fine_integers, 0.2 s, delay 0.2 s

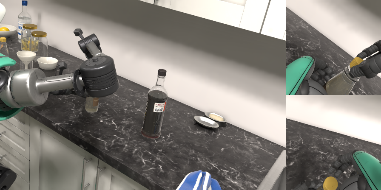R 518 -144 173, 7 35 -94, 98 -19 0, 42, tips 15 18 124, 24 75 126, 6 75 125, -10 40 66, -21 39 59. L 515 -137 92, 65 -66 -38, -72 -70 0, 41, tips 15 -17 124, 21 -72 125, 4 -75 126, -12 -72 121, -28 -68 109. Camera -452 -1014 706, 77 49 -41, 59 -80 15
51763,-14440,17256,-22221,-18391,-4097,4233,1464,1770,12428,2408,7502,12569,629,7505,12509,-996,3998,6575,-2135,3933,5908,51531,-13748,9232,21187,-8925,14224,4129,1507,-1694,12447,2134,-7179,12534,443,-7469,12576,-1234,-7247,12125,-2762,-6809,10919

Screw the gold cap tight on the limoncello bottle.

51757,-14420,17160,-22164,-18371,-4091,3386,1464,2370,12428,2408,6802,12569,629,7005,12509,-999,3997,6577,-2094,3939,5905,51563,-13771,9173,21187,-8921,14226,2684,1606,-5401,11331,2049,-5249,11958,403,-6120,12181,-1127,-6687,11975,-2757,-6793,10918
